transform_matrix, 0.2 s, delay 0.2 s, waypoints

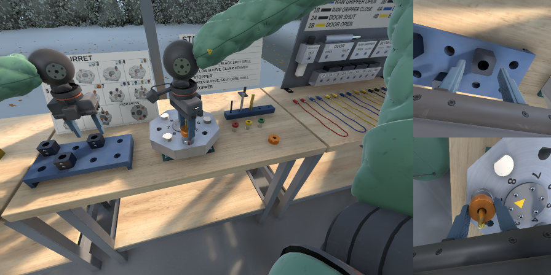R 548 -155 124, 0 1 -100, 98 19 1, 41. L 698 136 102, 0 -1 -100, -16 -99 1, 58. Base. Camera 138 -34 457, 69 -32 -65, -41 -91 0
right matrix: -0.189 0.982 0.004 0.548 0.982 0.189 0.006 -0.155 0.005 0.005 -1.000 0.124; gripper: 0.041
left matrix: 0.987 -0.159 -0.002 0.698 -0.159 -0.987 -0.005 0.136 -0.001 0.006 -1.000 0.102; gripper: 0.058
base: 0.000 0.000 0.000

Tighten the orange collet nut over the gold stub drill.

right matrix: -0.408 0.913 0.002 0.548 0.913 0.408 0.007 -0.155 0.005 0.004 -1.000 0.124; gripper: 0.054
left matrix: 0.989 -0.146 0.003 0.699 -0.146 -0.989 -0.003 0.136 0.003 0.002 -1.000 0.102
